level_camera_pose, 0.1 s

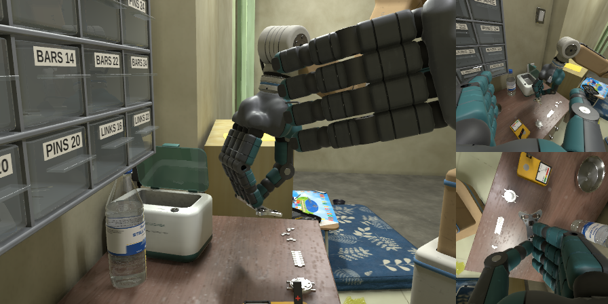R 50 214 687, -19 98 -10, -93 -21 -29, 0, tips 0 -10 179, 43 12 183, 14 12 183, -14 11 183, -43 11 183. L 146 19 464, -64 24 73, 73 -10 68, 156, tips 0 97 180, 43 -93 183, 14 -93 183, -14 -93 183, -43 -93 183. Camera 361, 0 20 98, 100 0 0
R513553422481598490407479471000t500500500i500500500m500500500r500500500l500500500 L536505366436524573573490568156t500500500i500500500m500500500r500500500l500500500

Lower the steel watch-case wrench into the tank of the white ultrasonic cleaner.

R510549421478597487413475458000t500522488i500490496m500490496r500490496l500490496 L537505366436524573573490568156
